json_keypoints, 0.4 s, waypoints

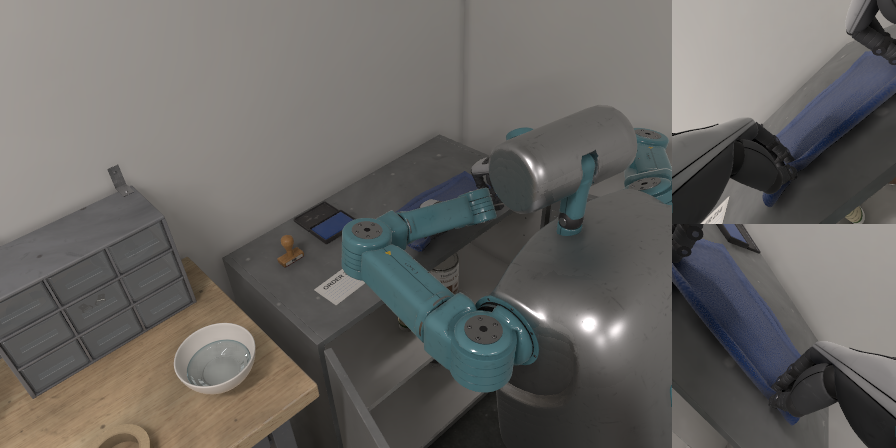R 552 -302 824, 0 -20 -98, 100 2 0, 0, tips 16 37 125, 22 51 126, 5 51 126. L 547 -82 824, 24 0 -97, -97 -1 -24, 0, tips 17 -42 123, 22 -57 126, 6 -54 125. Camera -230 709 1735, 66 -44 -61, -63 -77 -12
{"right": {"points": [551.7, -277.4, 941.6, 542.3, -301.8, 824.0, 562.3, -301.3, 824.0], "thumb": [15.6, 37.3, 125.0], "index": [21.8, 51.1, 125.9], "middle": [5.5, 50.6, 125.5]}, "left": {"points": [518.5, -82.1, 940.6, 537.6, -82.5, 821.7, 557.0, -82.2, 826.5], "thumb": [16.8, -42.1, 122.8], "index": [21.5, -57.2, 125.9], "middle": [5.6, -53.8, 124.6]}}

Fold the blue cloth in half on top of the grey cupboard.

{"right": {"points": [552.2, -277.3, 946.3, 524.2, -302.2, 828.8, 581.3, -300.9, 828.8], "thumb": [15.0, 16.6, 124.5], "index": [21.6, 75.3, 126.1], "middle": [3.5, 74.3, 125.4]}, "left": {"points": [519.2, -82.4, 945.1, 520.5, -82.9, 821.8, 575.5, -82.2, 835.4], "thumb": [15.0, -16.5, 124.2], "index": [21.4, -77.3, 125.3], "middle": [4.4, -72.8, 124.9]}}
